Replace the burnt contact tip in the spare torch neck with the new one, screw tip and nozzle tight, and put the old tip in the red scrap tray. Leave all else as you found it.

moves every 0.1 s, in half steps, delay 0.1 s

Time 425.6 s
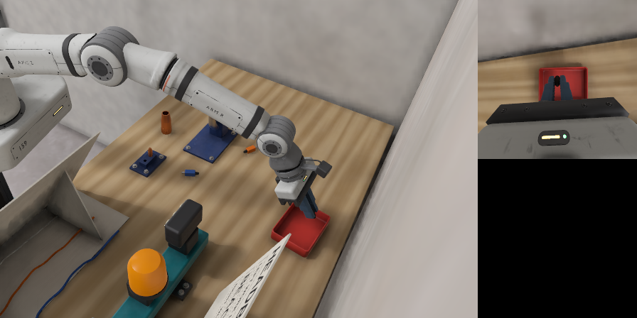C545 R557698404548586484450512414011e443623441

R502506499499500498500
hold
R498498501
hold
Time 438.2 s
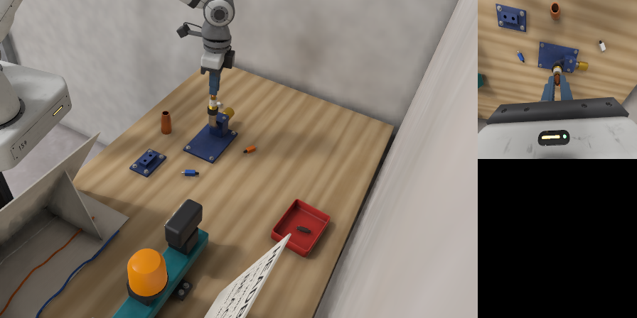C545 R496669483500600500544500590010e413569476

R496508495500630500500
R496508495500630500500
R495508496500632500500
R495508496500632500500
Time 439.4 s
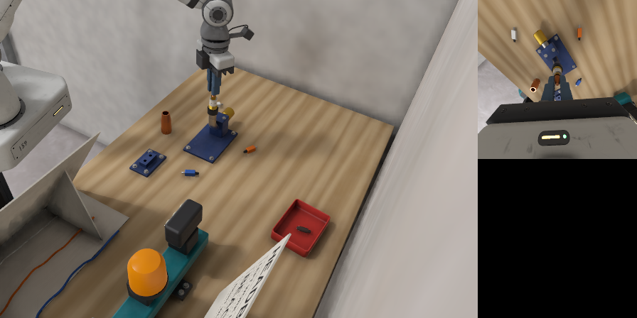C545 R495669482500600500551500414010e412569476

hold
hold
hold
R497498500500500500500
hold
hold
hold
R500498500
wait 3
R500498500500500500514
R500498500500500500510
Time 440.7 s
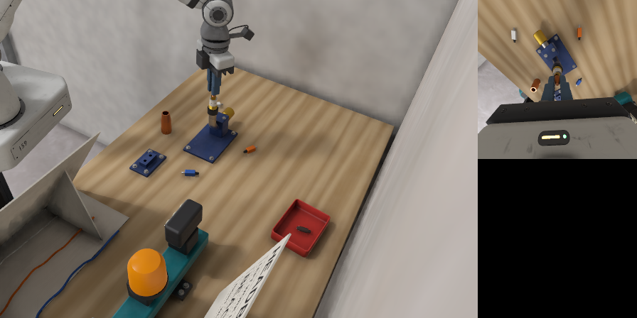C545 R495669482500600500551500414010e412569476

hold
hold
R497500500500488500500
R497500500500446500500
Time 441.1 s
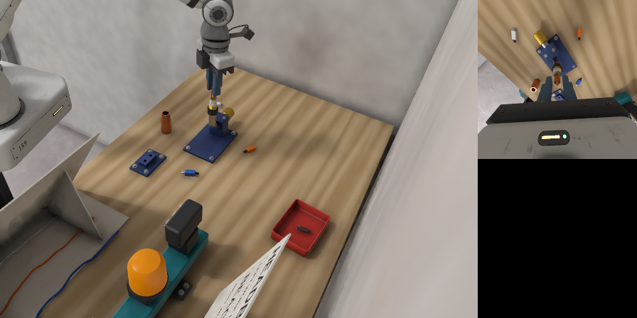C545 R495669482500600500551500414020e412569476

R497498500498400501500
R498498501498376501500
R500500503500372500500
R500500500500372500500
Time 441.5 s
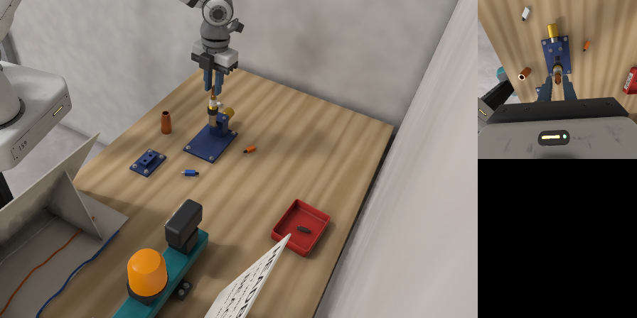C545 R495669483500600499594500465020e412569476

R500500500500370500500
R500498500500370500500
R500500500500370500500
R499500498500372500500
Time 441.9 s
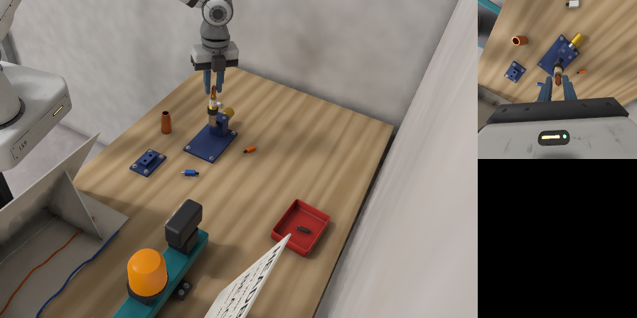C545 R495669483501600500586499551020e412569476

R500502500500372500500
R500500500500372500500
R500500500500370500500
R500500500498370501500
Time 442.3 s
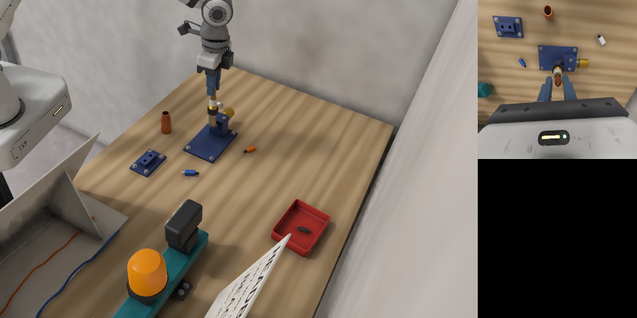C545 R495669483501600501515499599020e412569476

R500502500498370501500
R501502502500372500500
R500500500500372500500
R499500498500372500500
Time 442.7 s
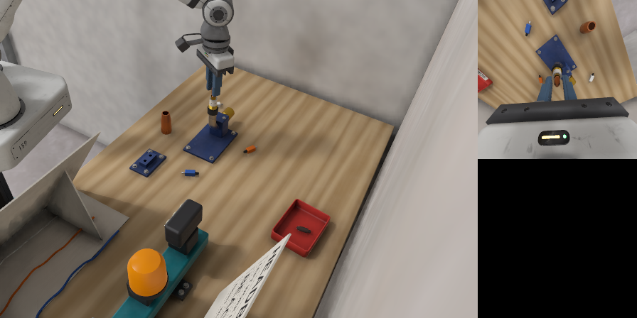C545 R495669483500600501432499573020e412569476

R500500500500370500500
R500500500500370500500
R500500500500370500500
R500500500500372500500
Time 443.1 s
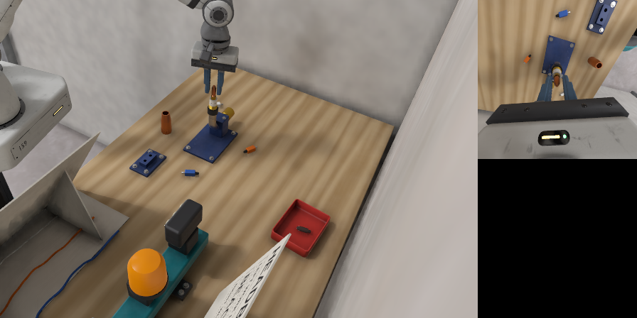C545 R495669483499600500402499482020e412569476

R501500502500372500500
R501500502500370500500
R500500500500382500480
R500500500500426500500
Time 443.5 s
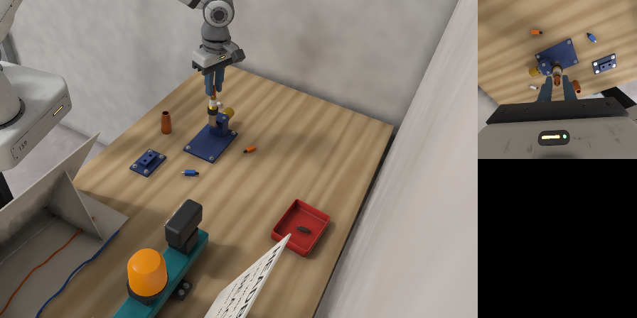C545 R495669483499600500443499418020e413569476

R499500498500470500500
R500500500
hold
hold
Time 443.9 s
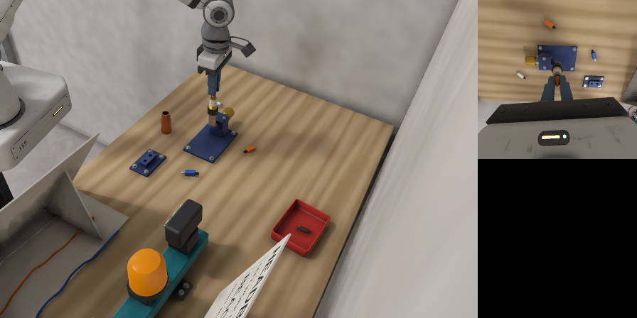C545 R495669483499600499463499407011e413569476

R500500500500512500500
R499500498500554500500
R499498498500600500500
R500498500500624500500
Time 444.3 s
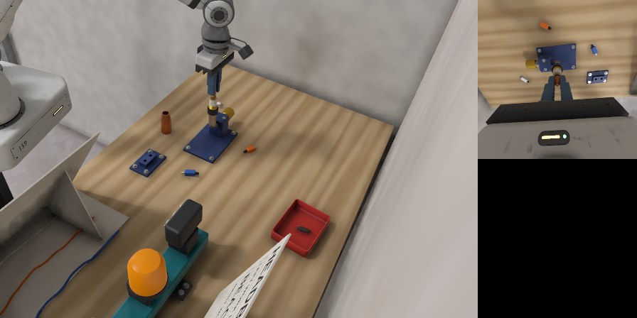C545 R495670483499600500434499425011e413569476

R502498499500628500500
R502498499500628500500
R499498498499630498500
R499498498499630498500
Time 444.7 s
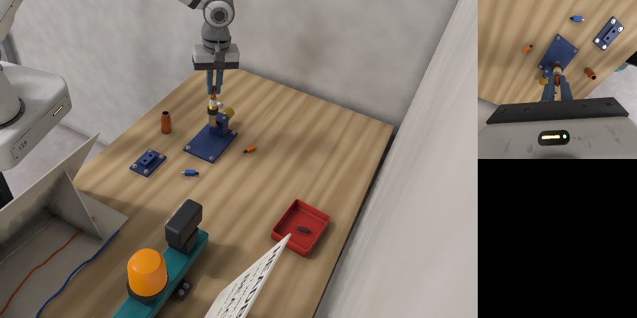C545 R495670483500600500401500516011e413569476

R499498498500630500500
R499498498500630500500
R499498498500628500500
R499498498500628500500
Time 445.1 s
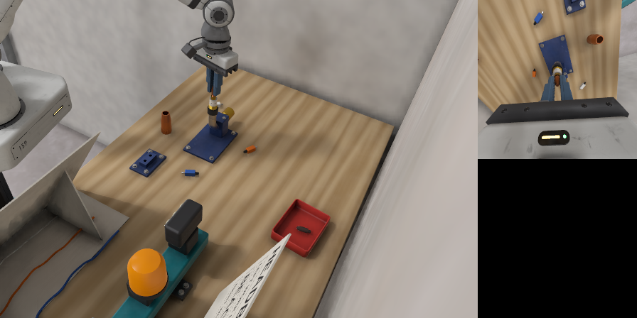C545 R495670483500600501450500587011e413569476

R499500498500630500500
R499500498500630500500
R499500498500628500500
R499500498500628500500
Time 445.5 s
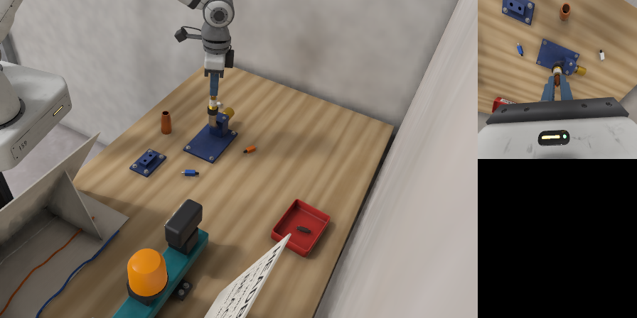C545 R496670483500600500526500597011e413569476

R497500500500630500500
R497500500500630500500
R497500500500628500500
R499500498500628500500
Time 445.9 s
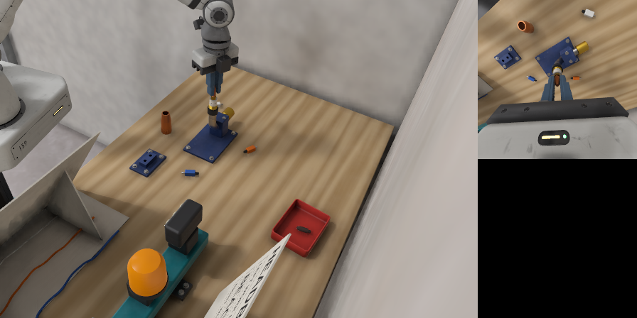C545 R496670483501600500591499541011e413569476

R499500498500630500500
R499500498500630500500
R499500498500630500500
R499498498500628500500
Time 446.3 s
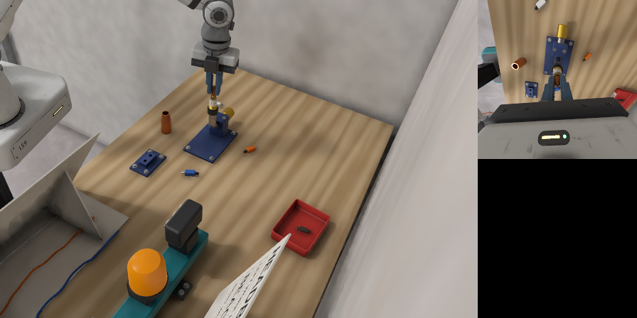C545 R496670482500600500589500454011e413569476

R499498498500618500515
R500498500500574500510
R500498500500530500500
R500500500
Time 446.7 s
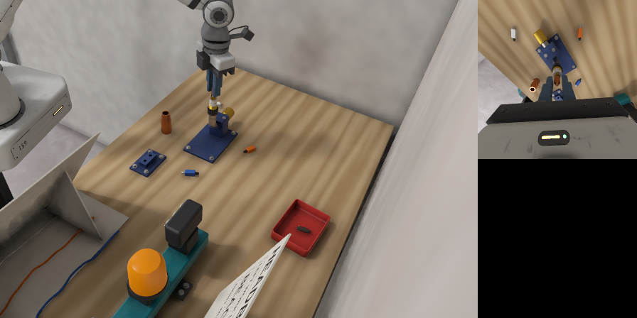C545 R495670482500600500551500414023e413569476

hold
hold
hold
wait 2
R500498500500450500500
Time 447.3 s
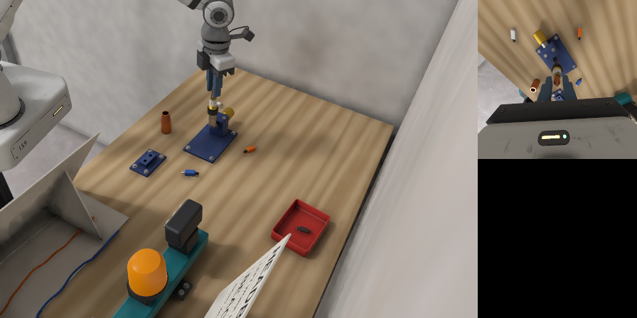C545 R495670482500600500553500415021e413569476

R498498501500402500500
R498500501500374500500
R500500500500372500500
R500500500500370500500
